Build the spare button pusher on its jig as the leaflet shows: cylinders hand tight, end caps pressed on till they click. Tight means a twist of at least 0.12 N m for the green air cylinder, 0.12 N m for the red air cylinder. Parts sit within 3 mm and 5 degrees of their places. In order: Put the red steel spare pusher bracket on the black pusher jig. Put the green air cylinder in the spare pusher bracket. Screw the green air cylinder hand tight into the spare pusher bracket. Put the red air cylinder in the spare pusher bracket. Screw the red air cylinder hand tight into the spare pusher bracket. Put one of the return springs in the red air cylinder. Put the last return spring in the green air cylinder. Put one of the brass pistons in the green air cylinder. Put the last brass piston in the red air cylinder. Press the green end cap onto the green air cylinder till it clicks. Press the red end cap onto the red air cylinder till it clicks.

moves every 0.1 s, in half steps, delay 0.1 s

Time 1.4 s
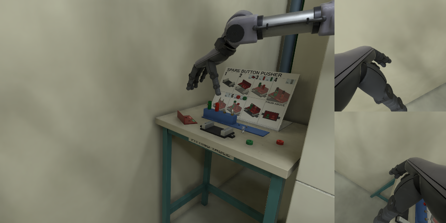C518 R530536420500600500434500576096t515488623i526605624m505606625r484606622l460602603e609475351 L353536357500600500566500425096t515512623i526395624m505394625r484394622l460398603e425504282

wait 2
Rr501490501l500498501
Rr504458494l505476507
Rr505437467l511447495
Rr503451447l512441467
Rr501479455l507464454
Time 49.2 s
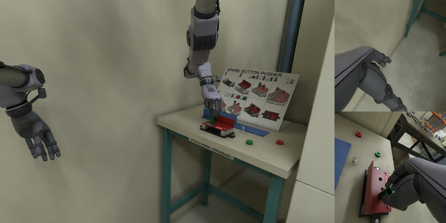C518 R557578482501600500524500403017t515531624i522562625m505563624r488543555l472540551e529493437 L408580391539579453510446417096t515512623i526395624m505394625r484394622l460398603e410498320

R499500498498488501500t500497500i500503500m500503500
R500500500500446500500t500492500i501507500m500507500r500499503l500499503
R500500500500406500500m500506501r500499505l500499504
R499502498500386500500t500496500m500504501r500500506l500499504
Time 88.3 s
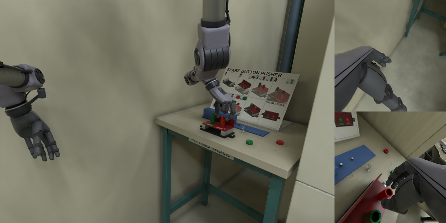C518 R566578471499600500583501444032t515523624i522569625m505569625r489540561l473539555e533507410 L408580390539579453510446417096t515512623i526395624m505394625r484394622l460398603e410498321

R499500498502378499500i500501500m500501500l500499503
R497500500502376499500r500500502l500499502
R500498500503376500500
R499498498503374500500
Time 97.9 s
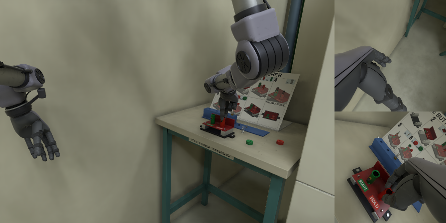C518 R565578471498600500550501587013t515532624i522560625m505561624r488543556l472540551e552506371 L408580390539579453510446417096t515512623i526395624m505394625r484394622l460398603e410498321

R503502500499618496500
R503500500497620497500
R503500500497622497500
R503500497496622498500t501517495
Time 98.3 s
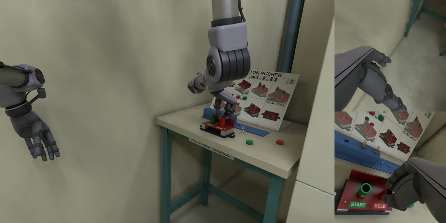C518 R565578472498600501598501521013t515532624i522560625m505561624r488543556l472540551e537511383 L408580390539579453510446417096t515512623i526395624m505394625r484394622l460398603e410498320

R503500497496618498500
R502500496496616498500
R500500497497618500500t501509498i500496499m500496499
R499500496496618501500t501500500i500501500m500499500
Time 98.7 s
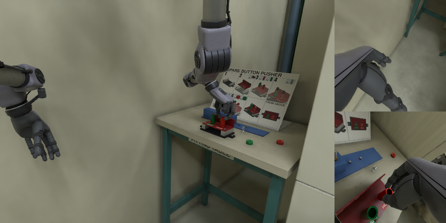C518 R566578471500600501581501442013t514532624i522559625m505561624r488543556l472540551e532509405 L408580391539579453510446417096t515512623i526395624m505394625r484394622l460398603e410498320

R500498497496596501500t501500500m500501500
R499498498496552501500t501499500i500501500
R499500498m500501500
R500500500500500500500t500499500i500501500m500501500
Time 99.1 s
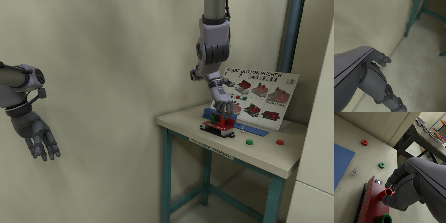C518 R566578471500600500538500408018t515530624i522561625m505562624r488543556l472540551e536503421 L408580390539579453510446417096t515512623i526395624m505394625r484394622l460398603e410498320

R500500500500470500500t500496499i500505500m500505500
R500500500500422500500t500493499i501510499m500507500r500498505l500499504
R499502498500388500500t500495500i501508500r500497506l501498505
R497502497500374500500r500498508l501498506
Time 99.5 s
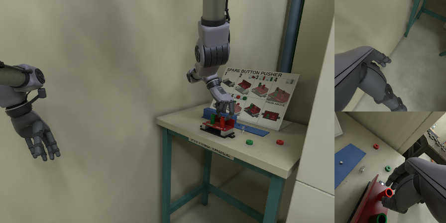C518 R566578471499600500567500426029t515525623i522568625m505568625r488541558l473539553e534505416 L408580391539579453510446417096t515512623i526395624m505394625r484394622l460398603e410498321

R500500500502372499500m500502501l500499504
R498500501502374499500r500500504l500500503
R499500498502372499500
R499500498503372500500
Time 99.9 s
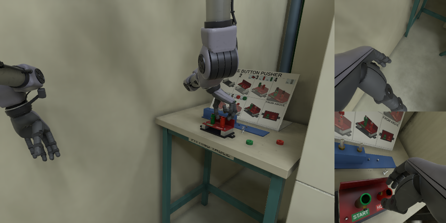C518 R566578471499600499600501505033t515523624i523571625m505571625r489540565l473538559e533511393 L408580390539579453510446417096t515512623i526395624m505394625r484394622l460398603e410498321

R499498498503370500500
R497498500503372500500
R498498501504378502500
R500498500503384503500
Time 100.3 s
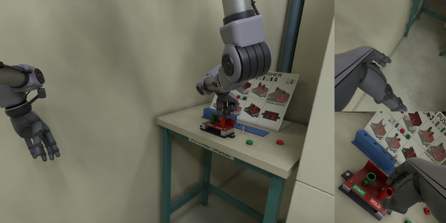C518 R565578471500600499558501582033t515523624i523571625m505571626r489540566l473538559e545509374 L408580390539579453510446417096t515512623i526395624m505394625r484394622l460398603e410498320

R500496500503390503500
R500496500501398502500
R502498499501402502500
R501498502501400502500
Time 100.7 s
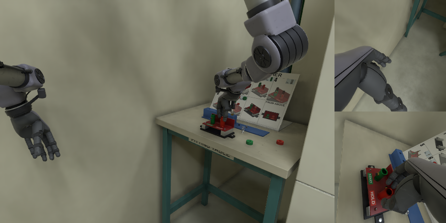C518 R565578471501600499487501599033t515523624i523571625m505571626r489540566l473538559e562502371 L408580390539579453510446417096t515512623i526395624m505394625r484394622l460398603e410498320

R501498502501400502500
R500496500500402503500t500501500i500499500m500498500
R500496500500392503500t500504500i500495500m500495500
R501496502500380503500t500507500i499492500m500494500
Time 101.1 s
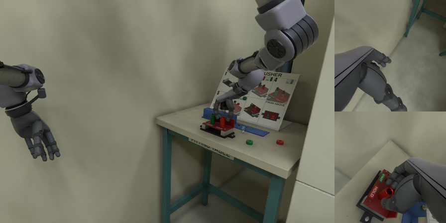C518 R565578470501600500425501566031t515524624i523570625m505570626r489540566l473538559e574496382 L408580390539579453510446417096t515512623i526395624m505394625r484394622l460398603e410498320

R501496502500376503500i500495500m500494500
R500496500497380503500i500495500m500494500
R498496501497418503500t500503500i500496500
Rt500503500m500499499
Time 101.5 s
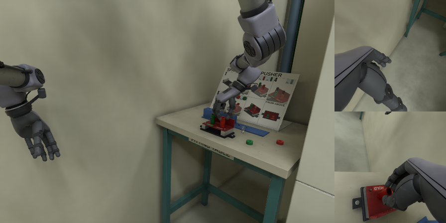C518 R565578471500600501401500489018t515530624i522563625m505562626r489540566l473538559e568496405 L408580390539579453510446417096t515512623i526395624m505394625r484394622l460398603e410498320

R500500497497492500500t501505499i500498499m500497499
R499500498t502516495i499492497m500491496r500500498l500500498
R497500500500504500500t503525490i499488495m500487494r500500497
R500500500500540500500t502522492i499490497m500489495r500500497l500500497
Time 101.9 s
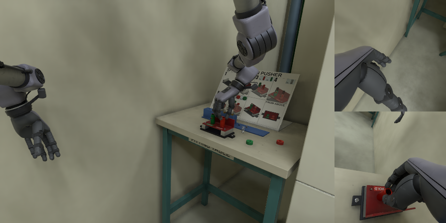C518 R565578470500600500402500482014t515531624i522560625m505560625r489540565l473538558e565496410 L408580390539579453510446417096t515512623i526395624m505394625r484394622l460398603e410498320

R500500500500580500500i499490497m500489495r500500497
R499500498500604500500t502520493r500500497l500500498
R497500500500610500500t502518494i499491497m500490496r500500497l500500498
R498502501500612500500t502516495i499492498m500491497r500500497l500500498
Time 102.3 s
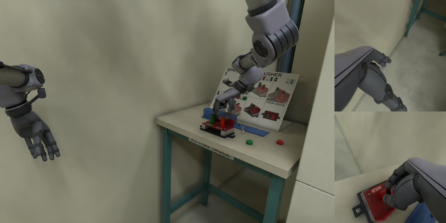C518 R565578471500600499407501536013t515532624i522560625m505560625r489540561l473538555e572496397 L408580390539579453510446417096t515512623i526395624m505394625r484394622l460398603e410498320

R500502500502608499500t502514495i500494498m500492497r500501497l500501498
R500502500503604500500t502513496m500493497l500501498
R497502500503600500500t501511497i500495498m500494498r500501498l500501498
R497500500503598500500r500501499
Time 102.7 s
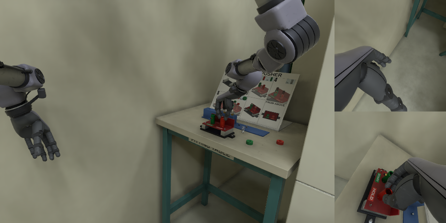C518 R565578471499600499457501590014t515532624i522560625m505560625r488541557l473539553e572496378 L408580390539579453510446417096t515512623i526395624m505394625r484394622l460398603e410498321

R498502501502596499500t501512496i500494498m500493497r500501499l500501499
R498502501500598497500t502513496m500492497r500501499l500501499
R500502503500604497500r500501499l500501499
R500502500500608497500t502515495i499493498
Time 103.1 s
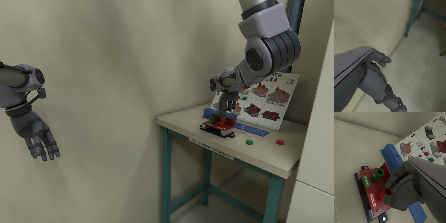C518 R565578471499600499524501597014t514532624i522560625m505560625r488542556l472540551e558504370 L408580390539579453510446417096t515512623i526395624m505394625r484394622l460398603e410498321

R500502500500612497500
R501502502500610497500t501510497i500496499m500494498
R501502502500612497500t500502500i500499500m500498500
R500502500499598498500t500499500i500501500m500501500
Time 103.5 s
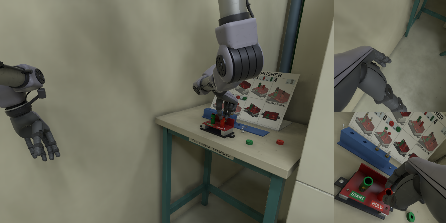C518 R565578471499600500586501551014t514531624i522560625m505560626r488543556l472540551e542510377 L408580390539579453510446417096t515512623i526395624m505394625r484394622l460398603e410498320

R500500500499562498500
Rt501500500i500501500
Rt501499500i500501500m500501500
R500502500499486498500t500497500i500504500m500504500
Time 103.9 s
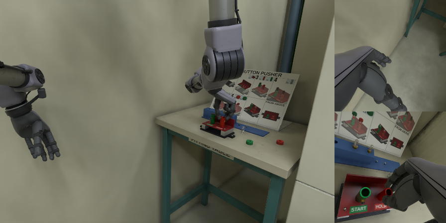C518 R565578471499600501599500517018t514529624i522562625m505562626r488543556l472540551e535511387 L408580390539579453510446417096t515512623i526395624m505394625r484394622l460398603e410498321

R500502500499446498500t500492500i501509500m500509499r500498504l500499503
R499500498500410500500t500494500i501507500r500497506l500499504
R499500496500390500500t500497500m500504500r500498508l500499504
R499498498501386502500i500501500l500499505
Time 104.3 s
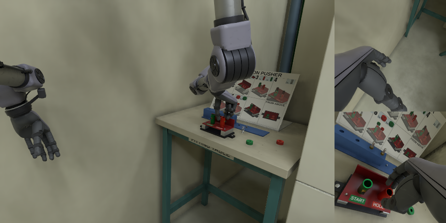C518 R565578471500600500583500556032t515523624i523570625m505570625r489540560l473539554e539511380 L408580390539579453510446417096t515512623i526395624m505394625r484394622l460398603e410498321

R500498500501386502500r500500504
R500496500501390502500l500499503
R500498500501394502500l500499502
R500498500503400503500
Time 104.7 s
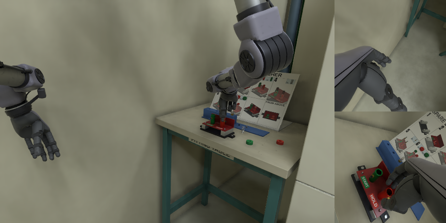C518 R565578471500600499518501598033t515523624i523570625m505570625r489540565l473538559e554505370 L408580390539579453510446417096t515512623i526395624m505394625r484394622l460398603e410498321

R502498499501404502500
R502498499501404502500
R500498500500402503500
R500498500500398503500
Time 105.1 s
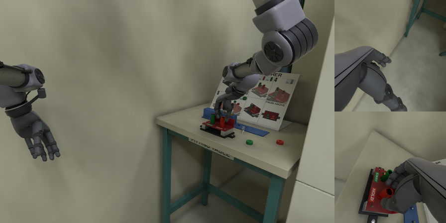C518 R565579471501600500452501588033t515523624i523570625m505570625r489540566l473537560e570498375 L408580390539579453510446417096t515512623i526395624m505394625r484394622l460398603e410498320

R500496500500392503500
R500496500500388503500
R500496500500388503500
R500496500498388501500
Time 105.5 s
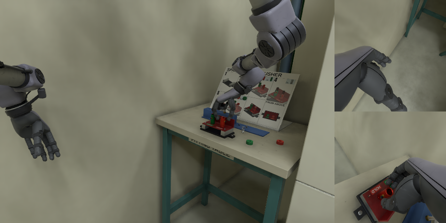C518 R565578470501600501405501531032t515523624i523570625m505570625r489540566l473537560e574495392 L408580390539579453510446417096t515512623i526395624m505394625r484394622l460398603e410498320

R497496500497410503500
R496496501497454503500
hold
hold
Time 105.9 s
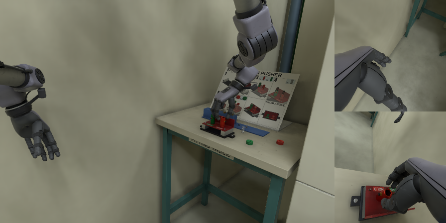C518 R565578470499600501402499482032t515523624i523570625m505570625r489540566l473537560e566497409 L408580391539579453510446417096t515512623i526395624m505394625r484394622l460398603e410498321

R500500500
R501504502499500498500t500499500i500502500m500501500
R503510500497500497500
R503514500i500501500
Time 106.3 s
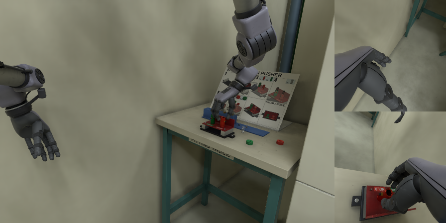C518 R565579470500600500402500481034t514523624i523571625m505571625r489540566l473537560e565497410 L408580390539579453510446417096t515512623i526395624m505394625r484394622l460398603e410498320

R503512497
R503510497t501504500i500497500m500496500
Rt501505500i500496500m500495500
Ri500496500m500495500
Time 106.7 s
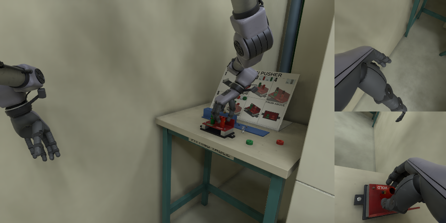C518 R566581470500600499402500482031t515524624i523570625m505569625r489540566l473537560e564497412 L408580390539579453510446417096t515512623i526395624m505394625r484394622l460398603e410498321

Rt500504500i500496500m500495500
Rt500503500i500496500m500495500
Rt500504500i500496500m500495500
Rt500504500i500496500m500497500
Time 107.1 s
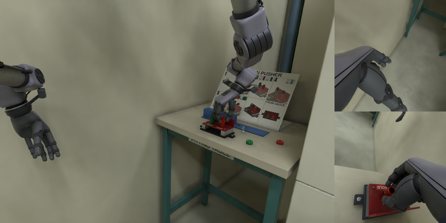C518 R566581470500600499402500482020t515529624i522565625m505563626r489540566l473537560e563497412 L408580390539579453510446417096t515512623i526395624m505394625r484394622l460398603e410498320

Rt500504500i500496500m500500499
Rt500499500i500496500m500500499
Ri500496500
R500500500500524500500t500502500i500500499
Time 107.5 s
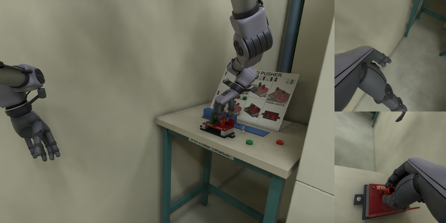C518 R566581470500600499402500481017t515530624i522561625m505563625r489540566l473537560e563497412 L408580390539579453510446417096t515512623i526395624m505394625r484394622l460398603e410498320

R499500498502566499500t501517495i499493497m500492497r500500499l500500499
R499502498502598499500t503528489i499488495m500487494r500500497l500500497
R496500498500610500500t504535483i499482493m500482491
R496500501501612502500t506537481i498481492m500480490r500500497l500500497
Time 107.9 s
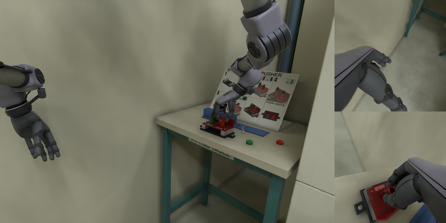C518 R566581470501600499405502530012t515534624i522559624m505562625r489540564l473537558e569497400 L408580390539579453510446417096t515512623i526395624m505394625r484394622l460398603e410498321

R497502503503610500500t506537480m500479489r500500497l500500498
R498500504504596499500l500500498
R498498504504570499500t506537480r500500497l500500498
R498500504502548499500
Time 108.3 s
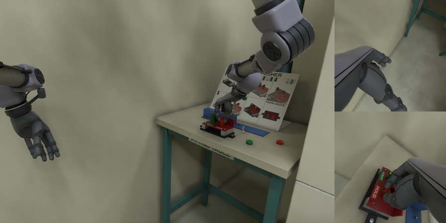C518 R565581470500600498447502585011t515535623i521559624m505562625r489540560l473537555e571497380 L408580390539579453510446417096t515512623i526395624m505394625r484394622l460398603e410498321

R501500504502540499500r500501497l500501498
R501500504502538499500t506534483i499483493m500481491l500501498
R501500504502538499500t507537480i499482492m500479489
R501500504502538499500r500501499l500501499
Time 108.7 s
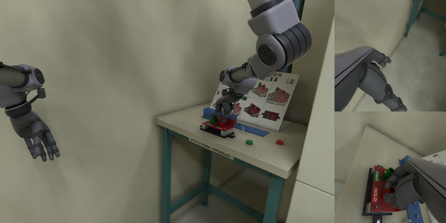C518 R564581470500600499473501596011t514534624i521558624m505562625r488541557l473538552e566500375 L408580390539579453510446417096t515512623i526395624m505394625r484394622l460398603e410498320

R501500504502540499500
R501498504502540499500r500502499l500501499
R504498505500538497500
R504498505500534497500t511538480i499484493l500501499
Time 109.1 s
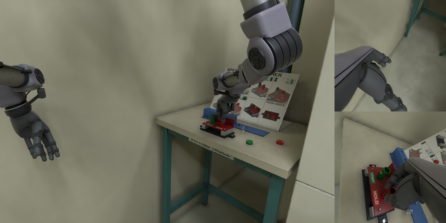C518 R564581471500600499501501600011t511534623i521557624m505563625r488543556l472539551e560503372 L408580390539579453510446417096t515512623i526395624m505394625r484394622l460398603e410498320

R505500503502524499500
R505500503502518499500
R505500503500514497500
R505500503499514498500t512539479
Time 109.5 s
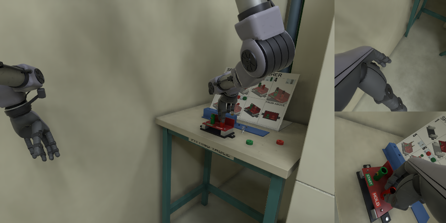C518 R564581471500600499517500599011t511534623i521557624m505562625r488543556l472540550e556505371 L408580390539579453510446417096t515512623i526395624m505394625r484394622l460398603e410498320

R505498503500514500500
R505500503502514499500
R503500500500496500500t514539479m500478488
R503498500499490498500
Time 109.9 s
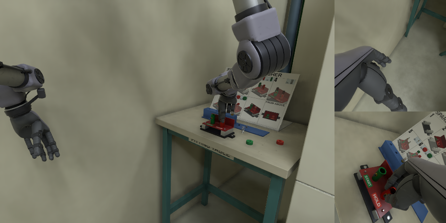C518 R564581471500600500525500597011t510534623i521556624m505563625r488543556l472540550e553506371 L407580390539579453510446417096t515512623i526395624m505394625r484394622l460398603e410498321

Rt515541478i499483493m500475487
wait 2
Rt508522492i499491497m500487495
Rt499500500i500500499m500500499
Rt500499500i500501500m500501500
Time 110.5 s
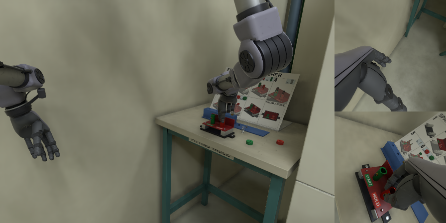C518 R564581471500600499520501598012t512533624i521557625m505563625r488543556l472540550e554505371 L408580390539579453510446417096t515512623i526395624m505394625r484394622l460398603e410498320

hold
Ri500501500m500501500
Rt501501499
Rt501497499i500505499m500504499
Rt503492500i501510500m500507500r500498504l500499504
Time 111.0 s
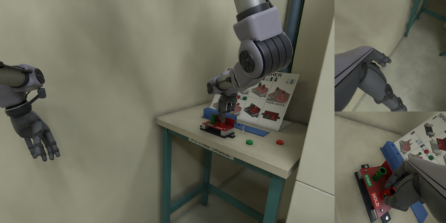C518 R564581471501600499520501598017t511530624i522560625m505565625r488543556l472540550e554505371 L408580390539579453510446417096t515512623i526395624m505394625r484394622l460398603e410498320

Rt504492500i501510500m500505500r500499505l501498506
Rt503496501i500505501m500502500r500499505l501498506
Rt501500501m500499500r500499505l500499504
Rr500499505l500500503
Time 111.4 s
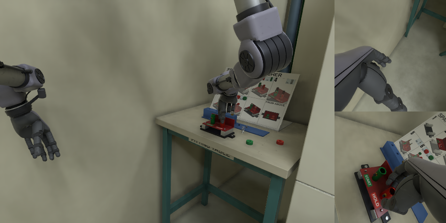C518 R564581471501600499520501598032t515523624i523570625m505570625r488542561l473538557e554505371 L408580390539579453510446417096t515512623i526395624m505394625r484394622l460398603e410498320

Rm500499500r500499504l500500502
hold
hold
R498478501t500502500
R504454502500502500500t501507499i500498500m500498500
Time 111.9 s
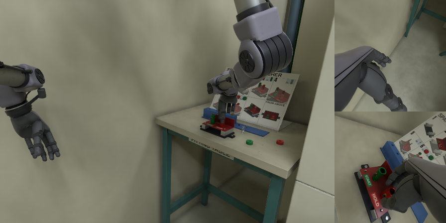C518 R564581471501600499520501598030t515524625i522569625m505569625r489540566l473538559e554505371 L408580390539579453510446417096t515512623i526395624m505394625r484394622l460398603e410498320

R529448504500510500500t500502500i500499500m500499500
R559462505501518502500t500504499i500498500m500498500
R584488510501524502500t500498500i500499500m500499500
R597514510500526500500
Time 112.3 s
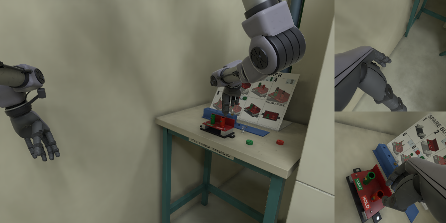C518 R570572472500600500527500596025t515528624i522568625m505568625r489540566l473538559e562502370 L408580390539579453510446417096t515512623i526395624m505394625r484394622l460398603e410498320

R596534511500526500500
R586542509500524500500
R555548503502520499500
R524546501502514499500
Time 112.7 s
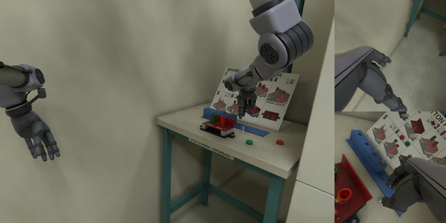C518 R589577474499600499543501590026t515527624i522567625m505567625r489540566l473538559e568499377 L408580390539579453510446417096t515512623i526395624m505394625r484394622l460398603e410498320

R502534499
hold
hold
hold
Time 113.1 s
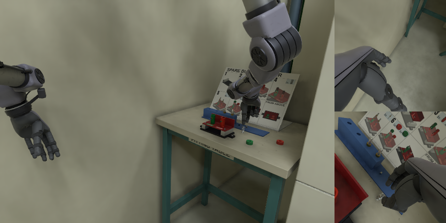C518 R592584474499600500549500587026t515527624i522567625m505567625r489540566l473538559e564502380 L408580390539579453510446417096t515512623i526395624m505394625r484394622l460398603e410498320

R497518497
R496534498
R496538498499500498500
R497528500500500497500
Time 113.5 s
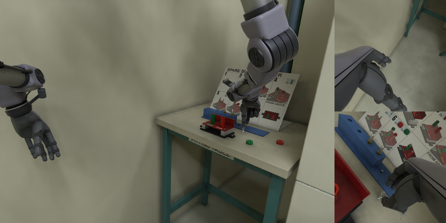C518 R592587474500600500549500587026t515527624i522567625m505567625r489540566l473538559e563503381 L408580390539579453510446417096t515512623i526395624m505394625r484394622l460398603e410498321

hold
R500506500
hold
R500500500t500501500i500499500m500499500
